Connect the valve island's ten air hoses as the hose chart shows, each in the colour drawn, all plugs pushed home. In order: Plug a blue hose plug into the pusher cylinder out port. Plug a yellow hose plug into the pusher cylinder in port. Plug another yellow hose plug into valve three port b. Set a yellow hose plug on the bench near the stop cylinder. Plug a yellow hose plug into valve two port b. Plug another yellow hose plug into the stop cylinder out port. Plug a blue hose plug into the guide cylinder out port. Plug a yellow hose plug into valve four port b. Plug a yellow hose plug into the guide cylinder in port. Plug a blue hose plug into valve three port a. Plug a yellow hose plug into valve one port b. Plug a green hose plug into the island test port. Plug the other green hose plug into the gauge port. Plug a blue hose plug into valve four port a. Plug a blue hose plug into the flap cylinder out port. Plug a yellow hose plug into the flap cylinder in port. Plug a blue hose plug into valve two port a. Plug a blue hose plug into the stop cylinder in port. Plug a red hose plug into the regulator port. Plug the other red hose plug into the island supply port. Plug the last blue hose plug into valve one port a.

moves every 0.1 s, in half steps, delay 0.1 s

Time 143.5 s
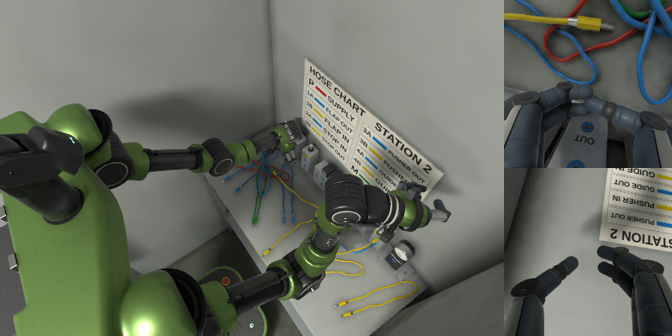C558 R574667327569557545435521573024t500479645i512520647m488520647e505722302 L505812450511598482448521583000t500505628i512497629m488497630e442722398

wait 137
L491494493502494502500
L484490486504488503500
L475486477509478509500
L470484471511472511500
L470486469509466511500
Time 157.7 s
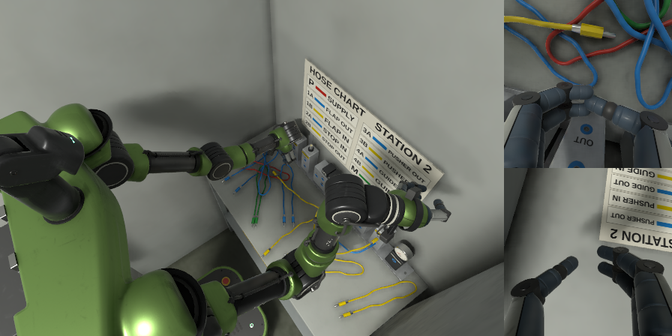C558 R574667327568557545435521573024t500479645i512520647m488520647e505722302 L503811448509599486442517579000t500505628i512497629m488497630e440726395

L472490471507464511500
L474494473505464511500
L475494475503462510500
L475496477503462510500
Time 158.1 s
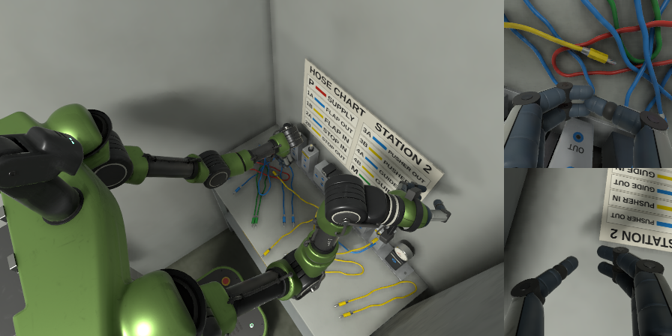C558 R574667327569557545435521573024t500479645i512520647m488520647e505722302 L498809443505600493425509565000t500505628i512497629m488497630e437730391

L477496479501462508500
L479498478501462508500
L481496480501462506500
L486496482501462506500
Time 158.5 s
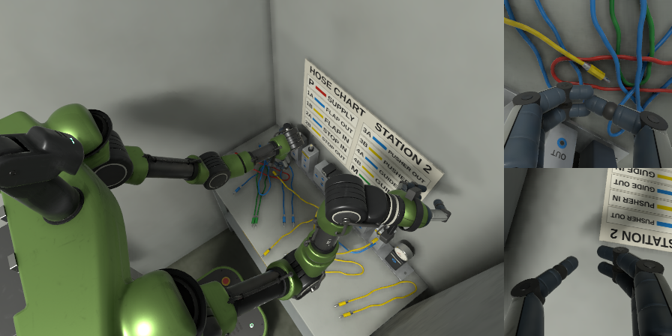C558 R574667327569557545435521573024t500479645i512520647m488520647e505722302 L494809440501600495411503546000t500505628i512497629m488497630e437730390

L486496484499462504500
L490496485499466504500
L493496489498472502500
L495496493498478502500
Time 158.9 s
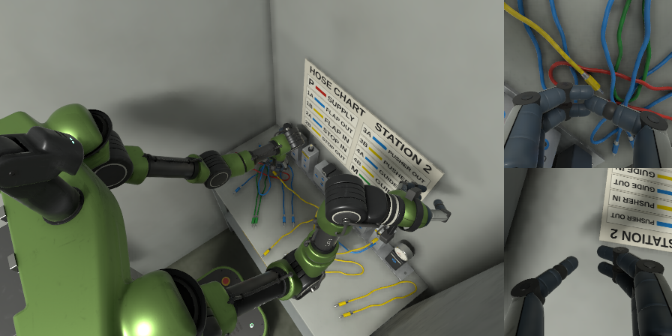C558 R574667327569557545435521573024t500479645i512520647m488520647e505722302 L492809437499600495403501523000t500505628i512497629m488497630e438729391

L495498495498484500500
hold
hold
hold
